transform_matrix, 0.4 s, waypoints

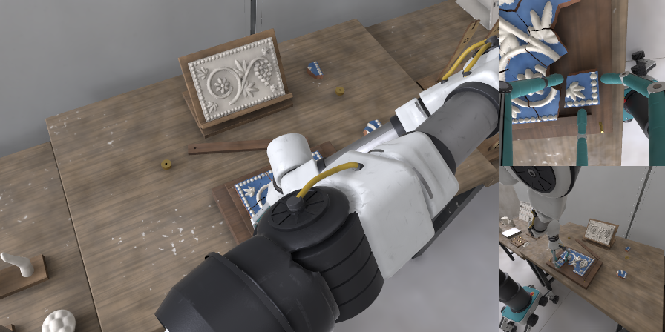R 223 -406 52, 0 0 -100, -61 79 0, 66, tips 0 -39 199, 34 20 199, -34 20 199. Base. Camera -50 -49 997, 40 -37 -84, -68 -74 0
matrix: -0.795 -0.607 -0.002 0.223 -0.607 0.795 0.001 -0.406 0.001 0.002 -1.000 0.052; gripper: 0.066; thumb: 0.000 -0.039 0.199; index: 0.034 0.020 0.199; middle: -0.034 0.020 0.199
base: 0.000 0.000 0.000

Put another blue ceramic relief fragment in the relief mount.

matrix: -0.795 -0.607 -0.002 0.219 -0.607 0.795 0.001 -0.408 0.001 0.002 -1.000 0.076; gripper: 0.061; thumb: 0.000 -0.036 0.199; index: 0.031 0.018 0.199; middle: -0.031 0.018 0.199
